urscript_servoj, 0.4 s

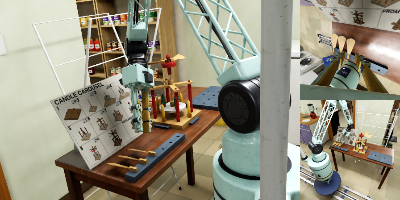R joints 36 32 125 21 51 -44, 456 -194 113, -18 48 -86, -21 -87 -45, 43. Torso joints 25. Base. Camera -14 801 579, 37 -87 -31, -93 -36 -11
servoj([0.6316, 0.5583, 2.1886, 0.3668, 0.8974, -0.7731])
rq_move(192)
set_torso([0.025])
set_base([0.000, 0.000, 0.0000])

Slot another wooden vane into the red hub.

servoj([0.5983, 0.6233, 2.2812, 0.4669, 0.7405, -0.8503])
set_base([0.000, 0.000, -0.0002])
